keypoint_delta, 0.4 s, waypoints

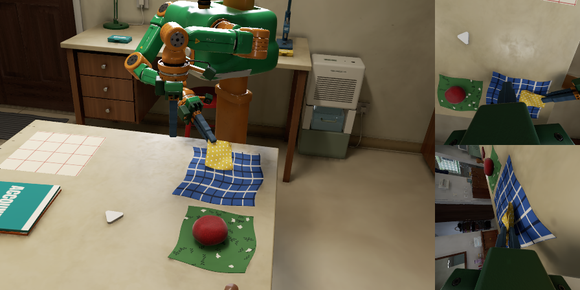R 8 537 1004, 52 45 -73, -24 90 37, 5. L -87 437 856, -2 100 1, -11 -2 99, 0. Camera 583, 2 48 88, 100 -5 0

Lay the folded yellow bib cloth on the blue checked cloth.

R489506499500504500496512504 L500500500501500500501500500
